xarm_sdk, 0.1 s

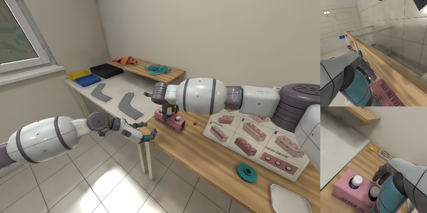R 791 37 83, 0 -1 -100, 88 -48 1, 86, tips 21 5 153, 30 111 155, 6 111 154. L 646 142 94, 79 -46 -40, 58 78 23, 41, tips 21 -27 153, 30 -89 155, 5 -88 154. Base. Head 9 38. Camera 234 13 582, 78 12 -61, 15 -99 0
right.set_servo_cartesian([790.8, 36.7, 82.7, 179.7, 0.4, 61.2])
right.set_gripper_position(614)
right.move_thumb(21.2, 5.0, 153.2)
right.move_index(30.3, 111.3, 154.7)
right.move_middle(5.6, 111.2, 154.4)
left.set_servo_cartesian([646.4, 141.5, 94.3, 149.9, 62.1, 116.6])
left.set_gripper_position(294)
left.move_thumb(21.1, -27.2, 153.4)
left.move_index(29.6, -89.0, 154.5)
left.move_middle(5.5, -88.4, 154.4)
base.move(0.0, 0.0, 0.0)
head.move(8.7, 37.9)

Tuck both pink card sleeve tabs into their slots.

right.set_servo_cartesian([792.0, 35.9, 114.7, 179.6, 0.4, 61.2])
right.set_gripper_position(618)
right.move_thumb(21.4, 4.5, 153.2)
right.move_index(30.3, 111.6, 154.7)
right.move_middle(5.7, 111.5, 154.4)
left.set_servo_cartesian([646.2, 141.4, 94.5, 149.9, 62.1, 116.6])
left.set_gripper_position(296)
left.move_thumb(21.3, -26.3, 152.7)
left.move_index(29.6, -88.5, 154.3)
left.move_middle(6.2, -89.0, 154.5)
head.move(8.6, 37.9)
